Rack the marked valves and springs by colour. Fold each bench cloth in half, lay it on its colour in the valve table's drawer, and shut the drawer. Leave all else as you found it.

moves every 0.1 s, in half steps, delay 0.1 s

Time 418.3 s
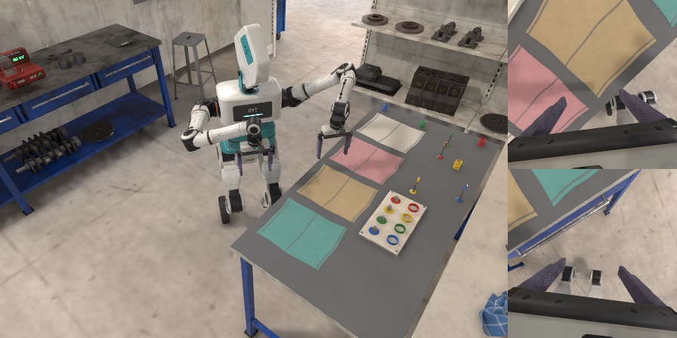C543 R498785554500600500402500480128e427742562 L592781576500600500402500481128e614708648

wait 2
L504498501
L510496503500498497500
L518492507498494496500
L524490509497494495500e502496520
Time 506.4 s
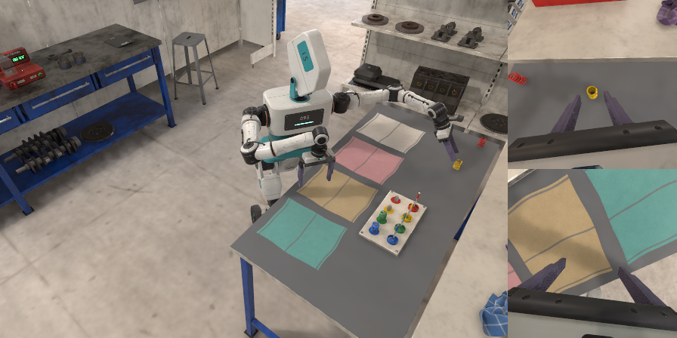C543 R565785534500600500403500474128e495742538 L745786574549582471449500414056e687747663

L520534488
L521536487
L521536487500500500496
L519530490
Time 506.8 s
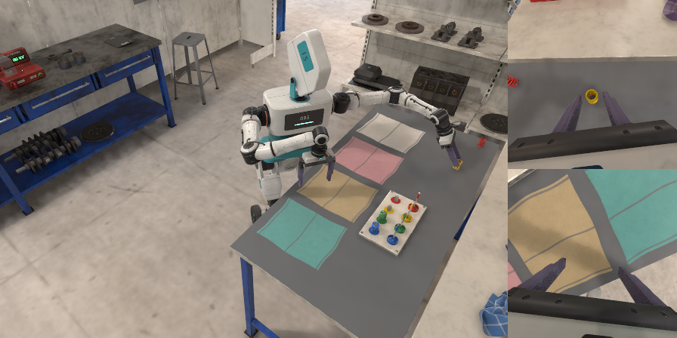C543 R565785534500600500403500474128e495742538 L750794571549582471449500414048e688749660

L514524493
L507514495
hold
hold
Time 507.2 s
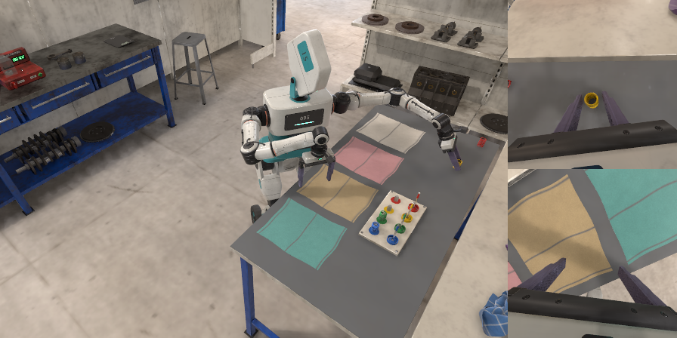C543 R565785534500600500403500474128e495742538 L752798570549582471449500414048e688750658

L500498500498500499492
hold
hold
hold
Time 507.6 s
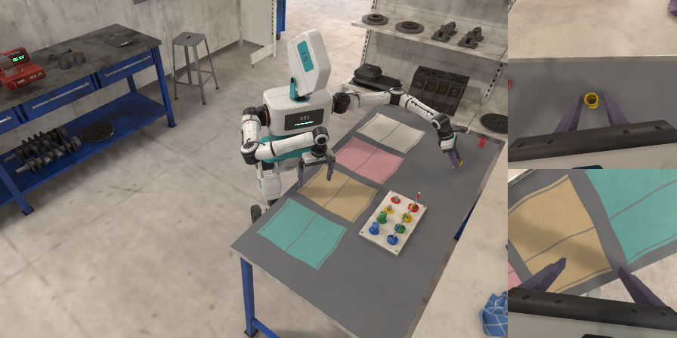C543 R565785534500600500403500474128e495742538 L752798570549582471449500414039e688749658

L500500500500500500492
hold
L500500500500500500492
hold
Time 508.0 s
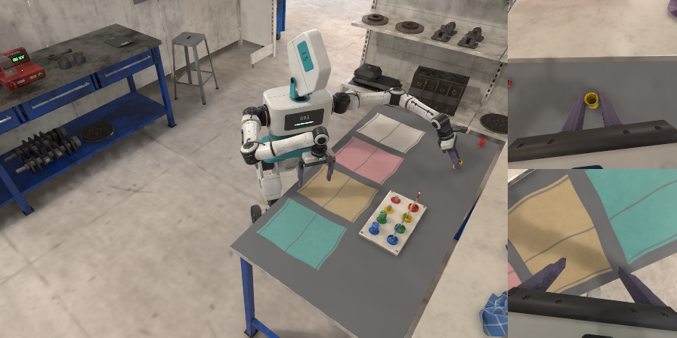C543 R565785534500600500403500474128e495742538 L752798570549582471449500414029e688749658

hold
hold
L500486500500500500492
L501472498
L500456497
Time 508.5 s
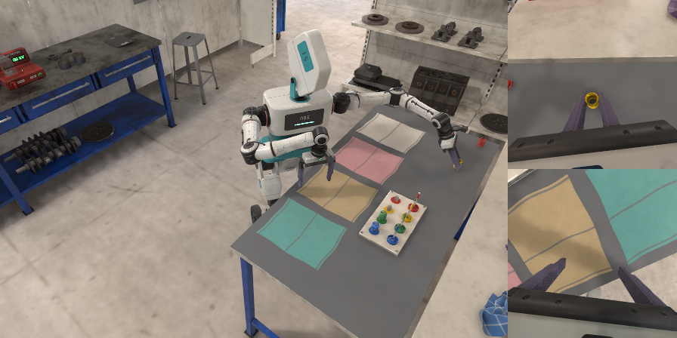C543 R565785534500600500403500474128e495742538 L752796570549582471449500414028e688749658

L498448499
L494442498
L484444492501502498500
L457456480501508498500
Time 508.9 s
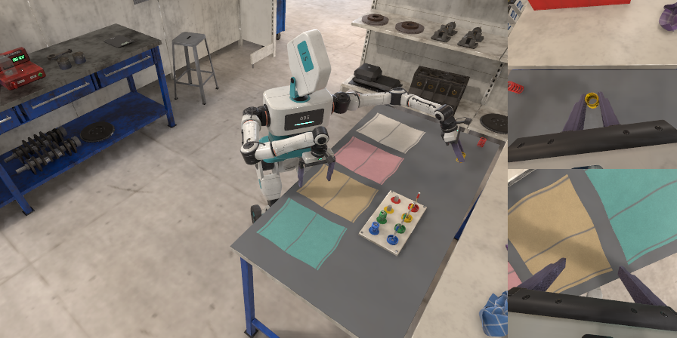C543 R565785534500600500403500474128e495742538 L751784569549582471449500414028e689749656

L431470471500514500500
L416484467500516500500
L410494464502516501500
L407498462500518503500
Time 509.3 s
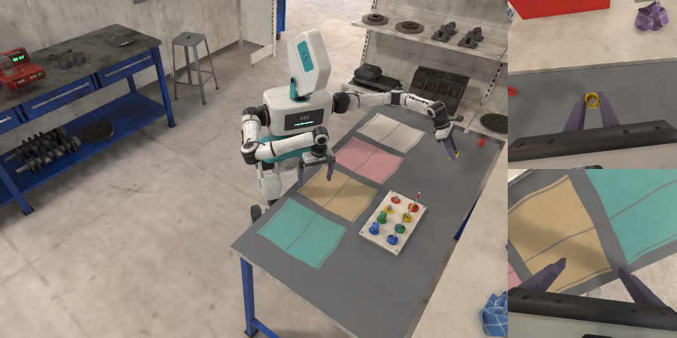C543 R565785534500600500403500474128e495742538 L733778562547582466439501421028e689749655

L407498462500518503500
L407498462500518500500
L407500462500518500500
L407498462500518503500
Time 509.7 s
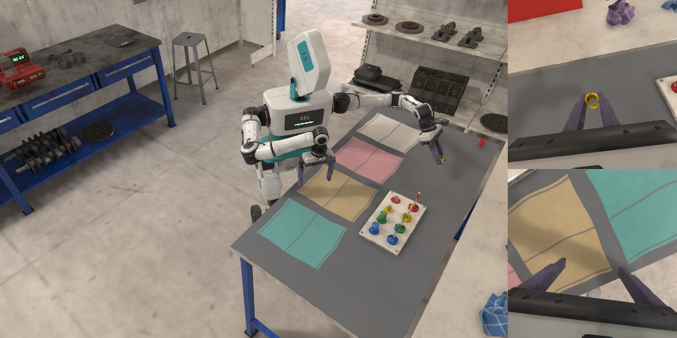C543 R565785534500600500403500474128e495742538 L712778553541582459429501430028e689749651

L404498462500518503500e503500466
L403498461500518500500e502498463
L405498460500518500500
L409498456502520501500
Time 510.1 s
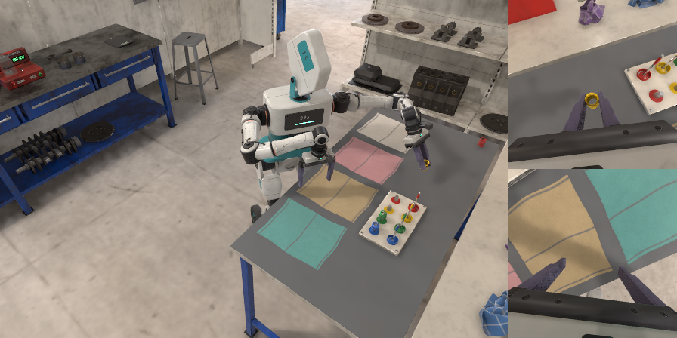C543 R565785534500600500403500474128e494742538 L691778545535582454420501440028e689750642

L414498450502520501500
L418498442499520502500
L423500439499520502500e487500432
L430502431500520500500e484496432
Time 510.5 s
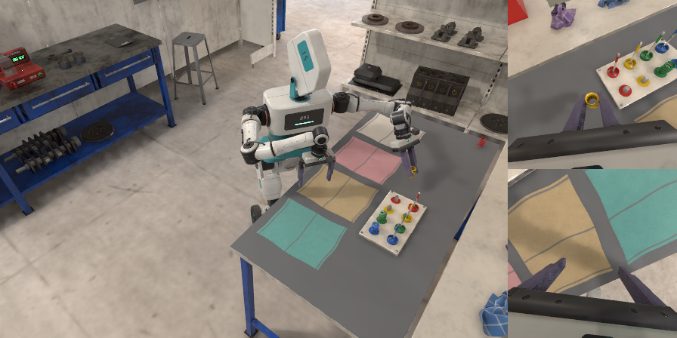C543 R565785534500600500403500474128e494742538 L675777534528582451413500451028e688751631

L432500425498518499500e478500427
L433502424497518500500
L435500422497520500500
L436500423500520500500
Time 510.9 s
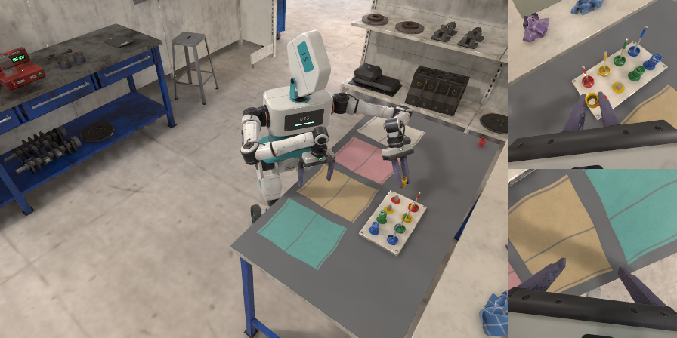C543 R565785534500600500403500474128e495742538 L660778518521582447407501464028e683751615

L439500429500518500500
L452508442497514500500
L465520458497508500500
L481524473
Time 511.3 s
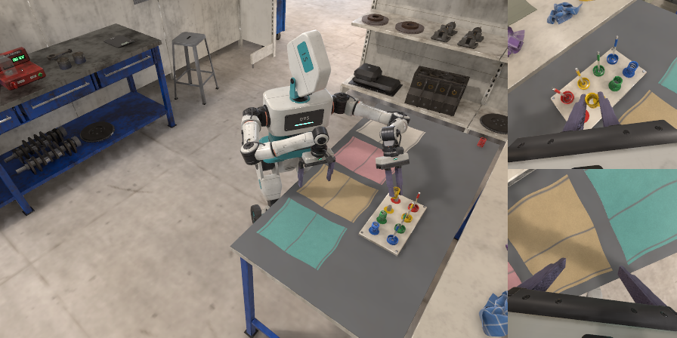C543 R565785534500600500403500474128e495742538 L648779503514582445403501476028e675751601

L490520484
L493518489
L494518492
L497512495
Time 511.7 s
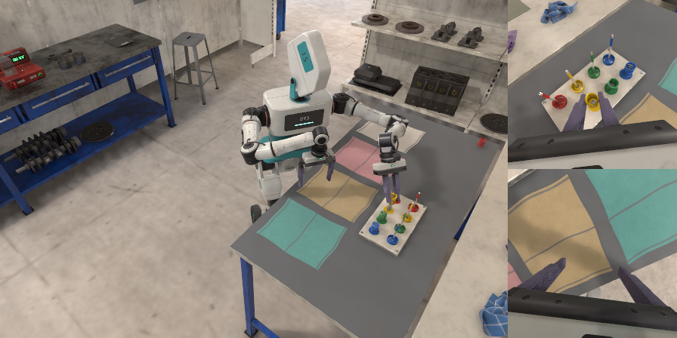C543 R565785534500600500403500474128e495742538 L645784500514582444403500476028e673753598

hold
hold
L502504501
L502510501
L502516501
